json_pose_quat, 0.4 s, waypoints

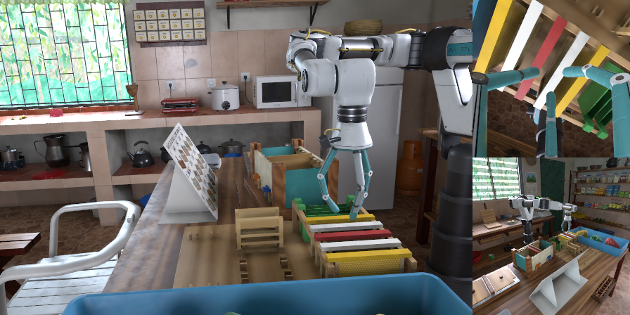R 514 84 164, 0 1 -100, -33 -94 -1, 39, tips 0 -26 199, 23 13 199, -22 12 199. Base. Camera 1018 672 496, -36 -90 -26, -92 38 -4
{"arm": {"position": [0.514, 0.084, 0.164], "rotation": [0.003, -0.986, 0.168, 0.002], "gripper": 0.039, "thumb": [0.000, -0.026, 0.199], "index": [0.023, 0.013, 0.199], "middle": [-0.022, 0.012, 0.199]}, "base": [0.000, 0.000, 0.000]}

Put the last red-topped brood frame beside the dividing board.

{"arm": {"position": [0.519, 0.105, 0.150], "rotation": [0.000, -0.985, 0.171, -0.001], "index": [0.022, 0.013, 0.199], "middle": [-0.022, 0.013, 0.199]}}
